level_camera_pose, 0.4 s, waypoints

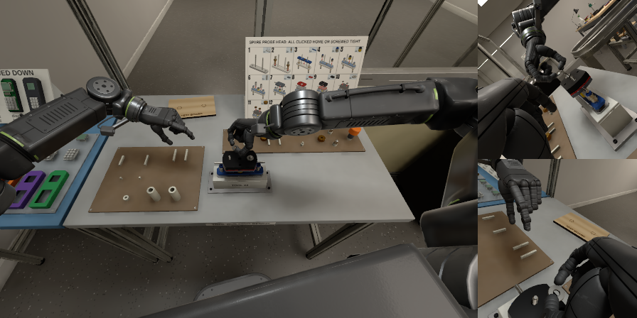R -12 386 319, -41 88 -23, -48 0 88, 6, tips 15 25 91, 16 51 92, 6 36 55, -8 34 50, -18 32 45. L -164 401 364, 43 90 -6, -90 43 12, 46, tips 12 1 103, 13 -79 103, 5 -36 62, -8 -33 55, -18 -32 50. Base. Head -13 53. Camera 534, 0 80 59, 100 0 0
R497596330459588477452500588006t500500500i500500500m500500500r500500500l500500500 L459600341543590494410543512046t500500500i500500500m500500500r500500500l500500500 B500500500 E500500

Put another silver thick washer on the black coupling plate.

R492599326460588475448500585000t500504499i500497499m500500501l501500500 Li500501500r500500499
